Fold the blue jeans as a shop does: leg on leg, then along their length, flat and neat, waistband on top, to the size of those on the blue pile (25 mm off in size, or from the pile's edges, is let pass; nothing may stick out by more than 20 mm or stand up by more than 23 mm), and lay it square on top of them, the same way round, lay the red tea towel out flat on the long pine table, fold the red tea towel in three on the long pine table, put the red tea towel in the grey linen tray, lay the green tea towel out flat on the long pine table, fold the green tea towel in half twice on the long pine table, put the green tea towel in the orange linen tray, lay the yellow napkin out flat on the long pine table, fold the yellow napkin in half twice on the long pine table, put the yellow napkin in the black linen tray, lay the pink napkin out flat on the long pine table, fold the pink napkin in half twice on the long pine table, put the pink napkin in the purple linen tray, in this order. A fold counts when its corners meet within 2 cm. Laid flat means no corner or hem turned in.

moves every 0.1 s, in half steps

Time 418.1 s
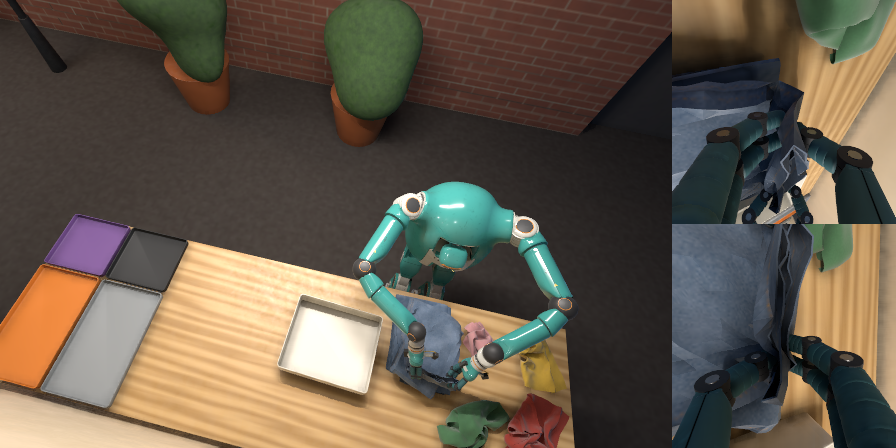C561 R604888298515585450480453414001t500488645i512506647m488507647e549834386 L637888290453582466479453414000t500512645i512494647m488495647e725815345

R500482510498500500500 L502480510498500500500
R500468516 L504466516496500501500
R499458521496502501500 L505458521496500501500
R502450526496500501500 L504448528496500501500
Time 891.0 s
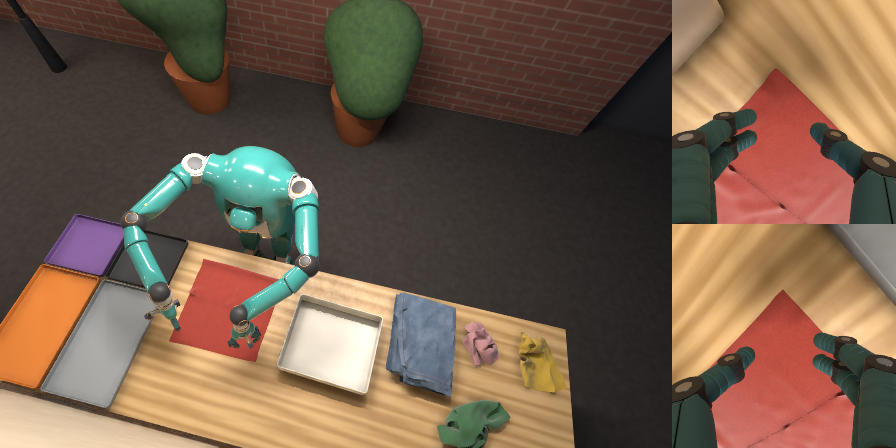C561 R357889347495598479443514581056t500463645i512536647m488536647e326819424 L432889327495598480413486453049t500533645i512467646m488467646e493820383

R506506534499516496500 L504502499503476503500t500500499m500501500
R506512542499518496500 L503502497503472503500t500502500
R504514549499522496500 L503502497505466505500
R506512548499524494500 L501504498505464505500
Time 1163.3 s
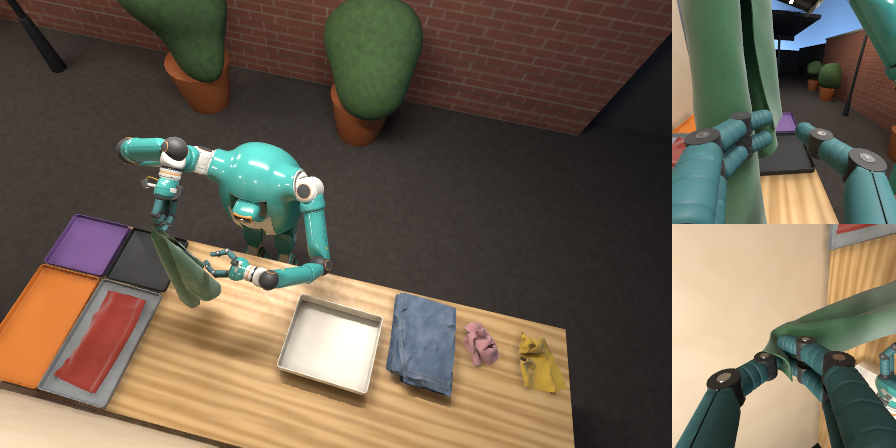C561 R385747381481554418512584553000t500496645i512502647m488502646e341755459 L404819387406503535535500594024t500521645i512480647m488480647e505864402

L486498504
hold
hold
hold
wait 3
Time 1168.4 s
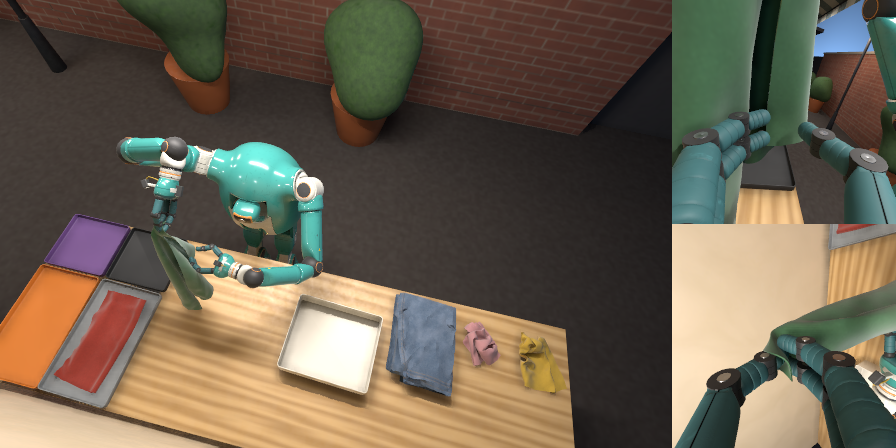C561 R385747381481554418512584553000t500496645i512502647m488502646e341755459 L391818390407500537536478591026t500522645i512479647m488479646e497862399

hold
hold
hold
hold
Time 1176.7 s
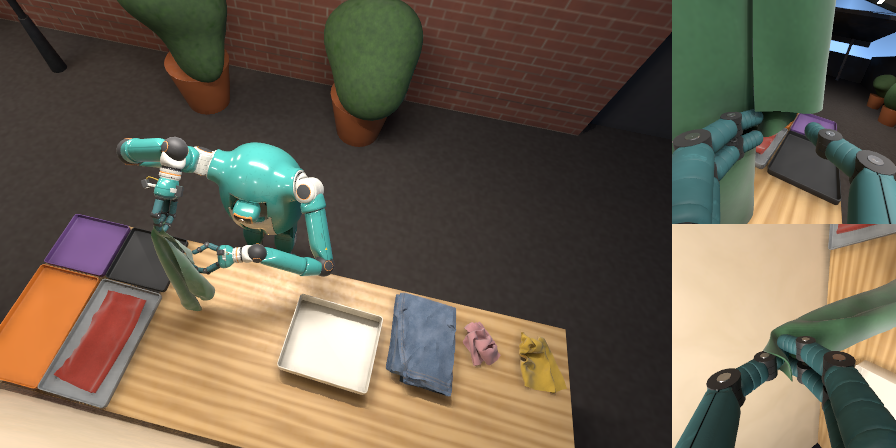C561 R385747381481554418512584553000t500496645i512502647m488502646e341756458 L387830391401508492490485598040t500529646i512472647m488472647e509863401

L484500502496506501500
L486500502497506503500
L490500503499504502500
L493500504498504501500
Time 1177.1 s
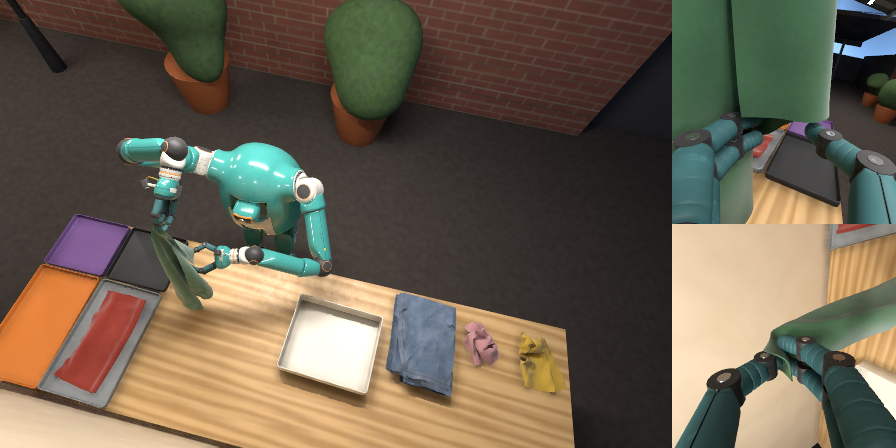C561 R385747381481554418512584553000t500496645i512502647m488502646e341756459 L384830392400507495494486599040t500529646i512472647m488472647e508862400

hold
L498500500
hold
hold
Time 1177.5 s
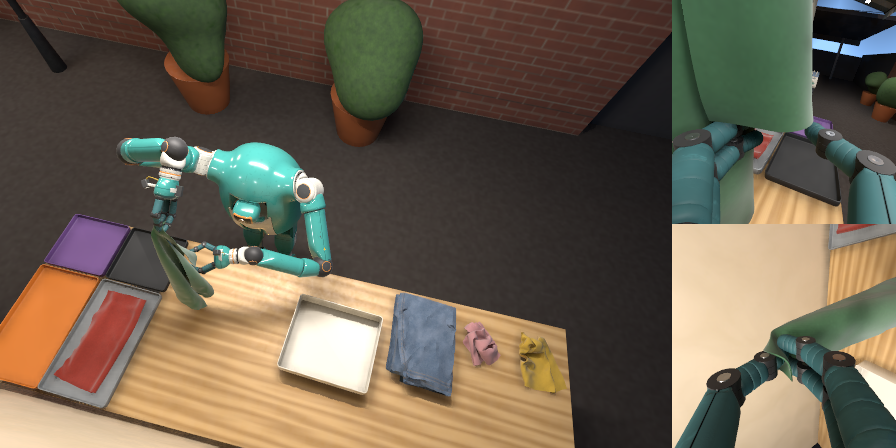C561 R385747381481554418512584553000t500496645i512502647m488502646e341756459 L384830392400507496495487599040t500529646i512472647m488472647e508861399

hold
hold
hold
hold
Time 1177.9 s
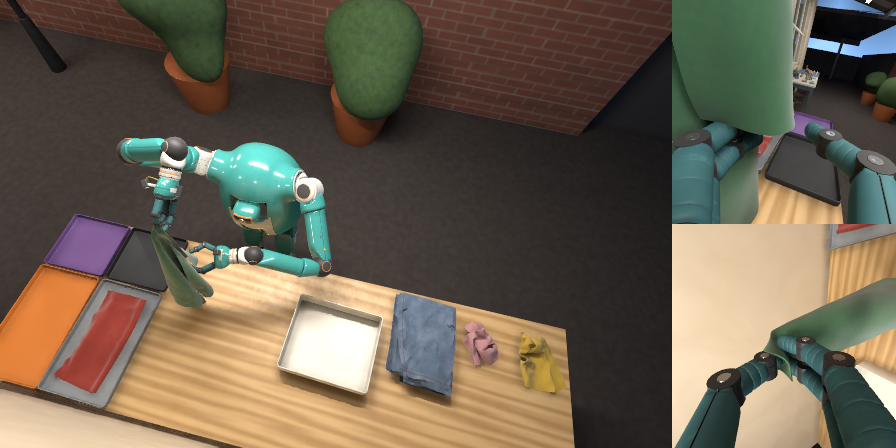C561 R385747381481554418512584553000t500496645i512502647m488502646e341756459 L384830392400507496495487599040t500529646i512472647m488472647e508861400

hold
hold
hold
hold
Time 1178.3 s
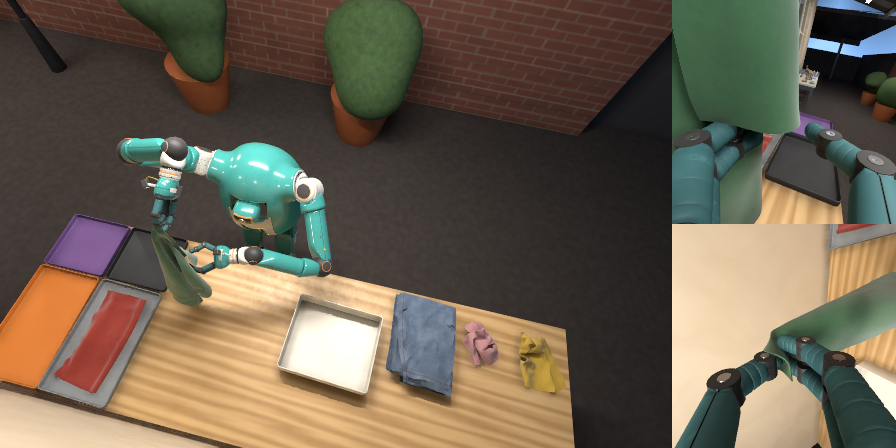C561 R385747381481554418512584553000t500496645i512502647m488502646e341756459 L384830392400507496495487599040t500529646i512472647m488472647e508861400

hold
hold
hold
hold
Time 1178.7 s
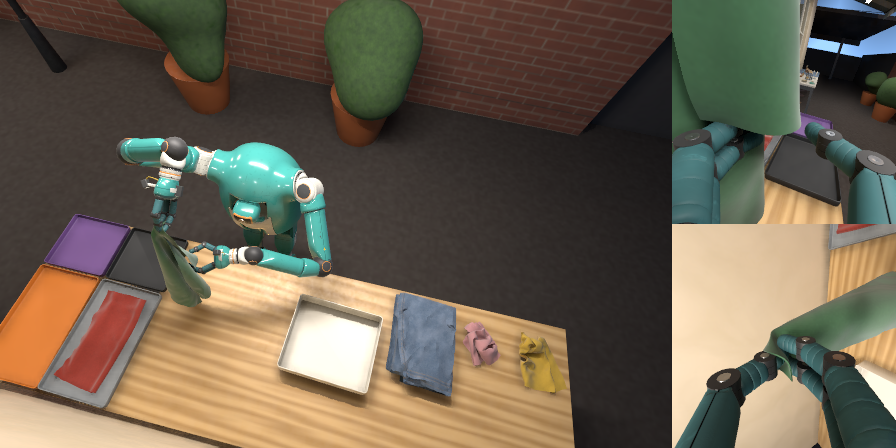C561 R385747381481554418512584553000t500496645i512502647m488502646e341756459 L384830392400507496495487599040t500529646i512472647m488472647e508861400

hold
hold
hold
hold
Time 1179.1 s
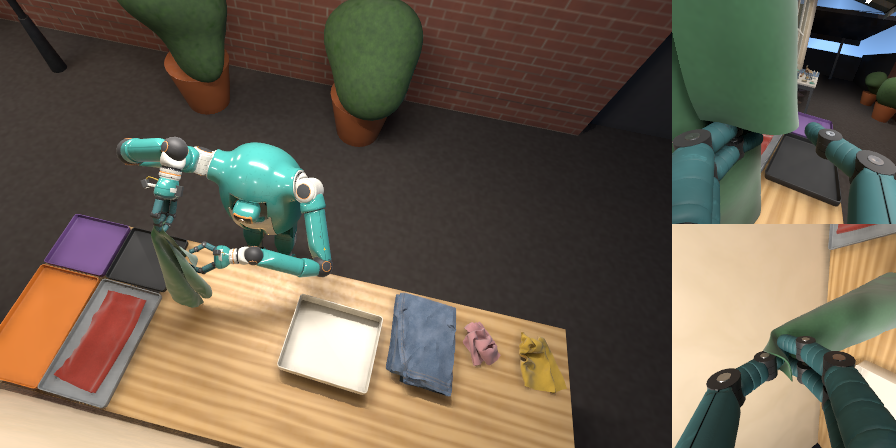C561 R385747381481554418512584553000t500496645i512502647m488502646e341756459 L384830392400507496495487599040t500529646i512472647m488472647e508861400

hold
hold
hold
hold
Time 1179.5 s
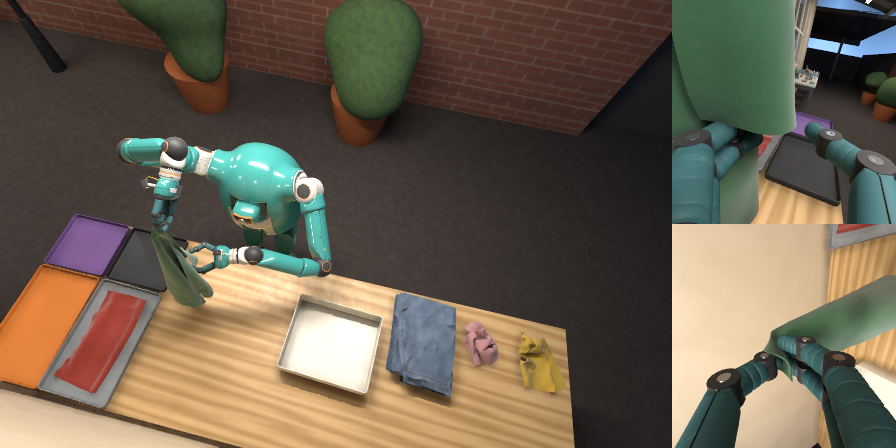C561 R385747381481554418512584553000t500496645i512502647m488502646e341756459 L384830392400507496495487599040t500529646i512472647m488472647e508861400

hold
hold
hold
hold
hold
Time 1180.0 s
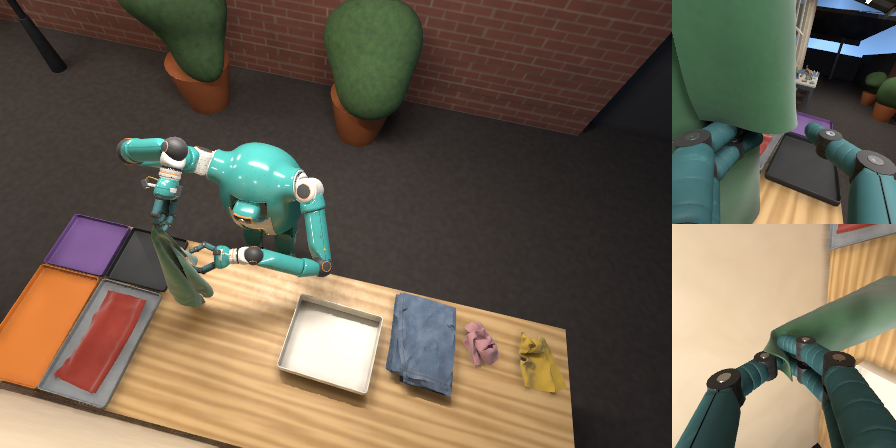C561 R385747381481554418512584553000t500496645i512502647m488502646e341756459 L384830392400507496495487599040t500529646i512472647m488472647e508861400

hold
hold
hold
hold
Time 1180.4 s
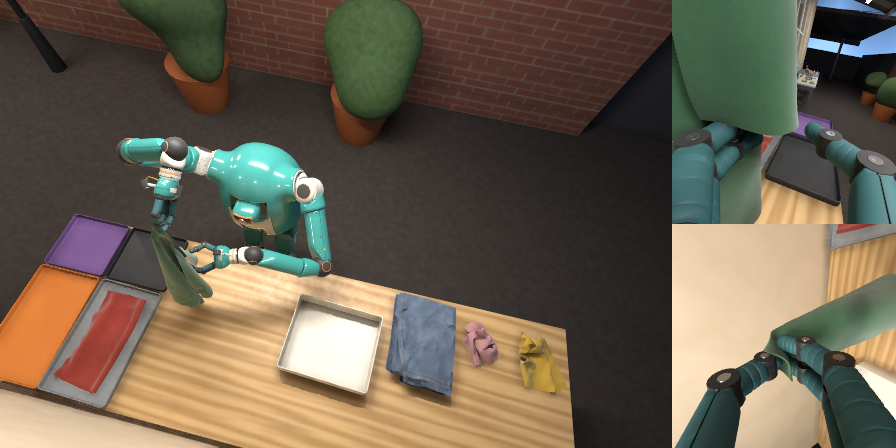C561 R385747381481554418512584553000t500496645i512502647m488502646e341756459 L384830392400507496495487599040t500529646i512472647m488472647e508861400

hold
hold
hold
hold
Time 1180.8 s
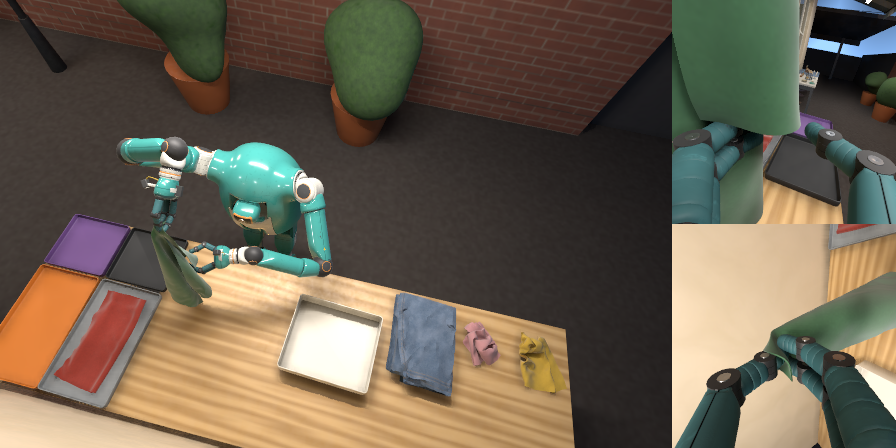C561 R385747381481554418512584553000t500496645i512502647m488502646e341756459 L384830392400507496495487599040t500529646i512472647m488472647e508861400

hold
R500500500501500498500 L504500499
R500498500500498494500 L508500500
R500500500501494489500 L513502503498502501500
R498500500502492485500 L516504504496502501500
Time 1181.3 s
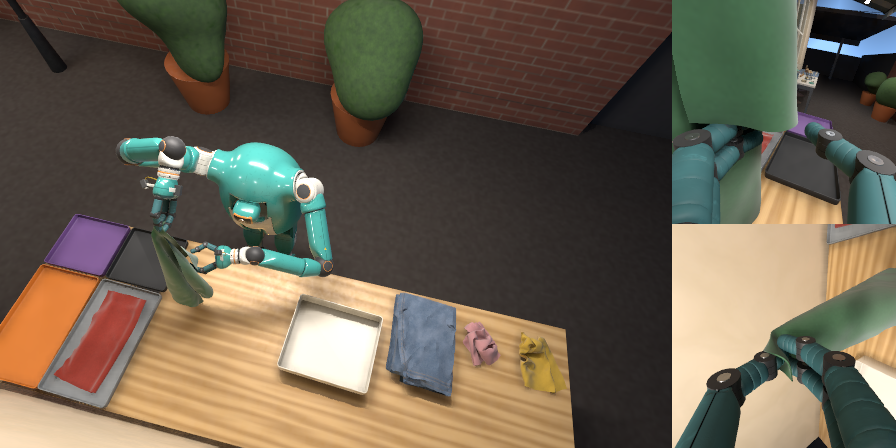C561 R386747381485555418515583553000t500496645i512502647m488502646e340756459 L385830392400507496496488599040t500529646i512472647m488472647e509861400

R496500501501490481500 L522506505494502501500
R496500501500488477500 L528504503494504501500
R498500501502488477500e473514509 L529504501494504502500
R498500500504488476500 L527502501492504502500
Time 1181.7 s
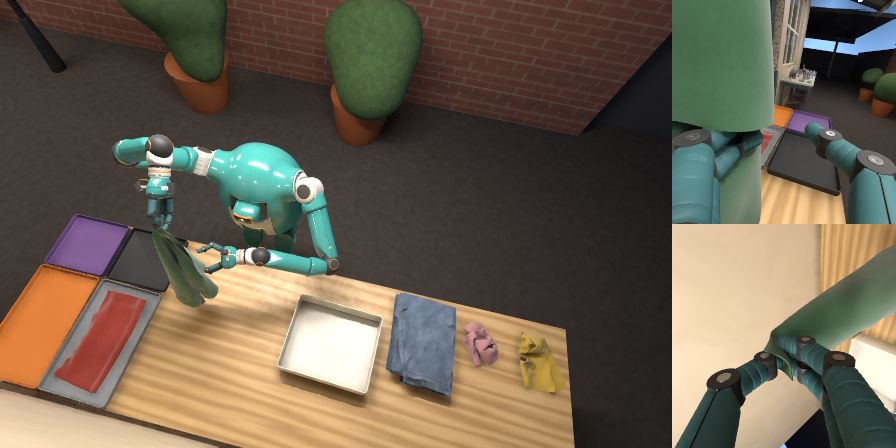C561 R385747381500558418523579556000t500496645i512502647m488502646e335760459 L391831393400506498498492600040t500529646i512472647m488472647e516860401

R498498500502488477500 L527500501492504502500
R498502499502488477500 L527502499494502502500
R498502499502488477500 L526502497494502502500
R498502500502488477500 L526502497494504501500e534482506
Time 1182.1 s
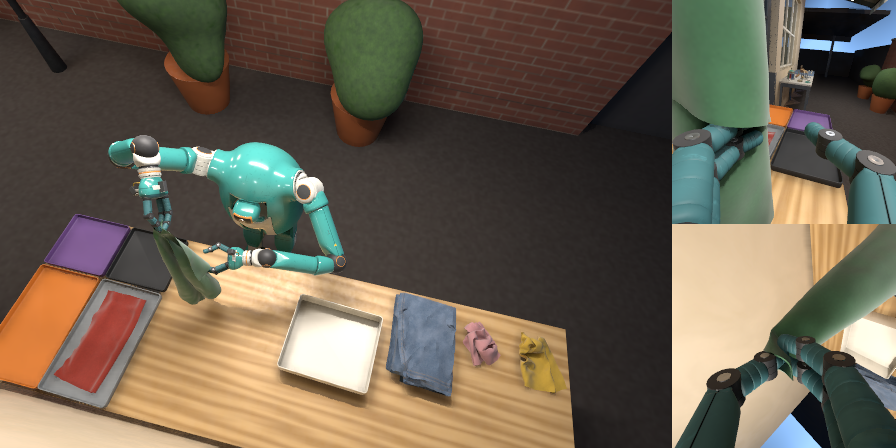C561 R385747381518558420531573560000t500496646i512502647m488502646e330763460 L397831393400504500500497600040t500529646i512472647m488472647e523857403

R498500501502488477500 L528502497494504502500e533482506
R498500499505488478500 L526500495496504501500e527490509
R497500497510488481500 L527498493498504501500e522498513
R495500497514488482500 L527498491498504500500e520502513
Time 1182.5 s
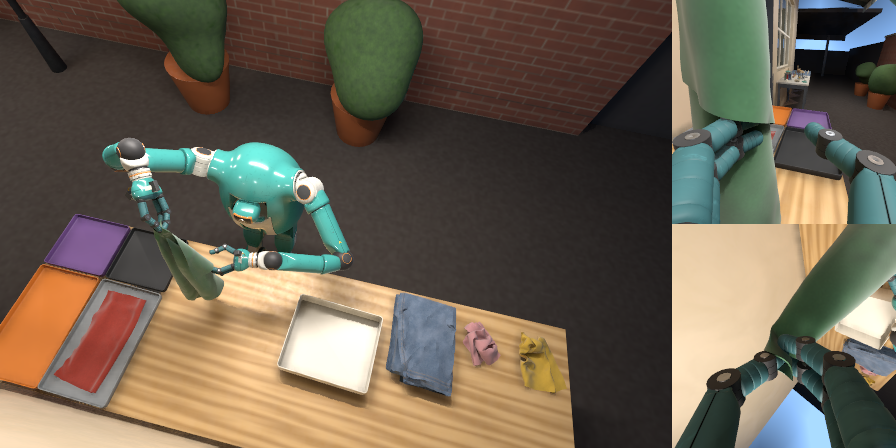C561 R385747381534557425537565566000t500496646i512502647m488502646e326767459 L402831392400504503503500600040t500529646i512472647m488472647e530855405

R497502497518488483500 L529498491501504502500e518506514
R499500496518488483500 L529496491501504502500
R501500498516488483500 L527492491500504500500
R498502499516488483500 L526492489500504500500
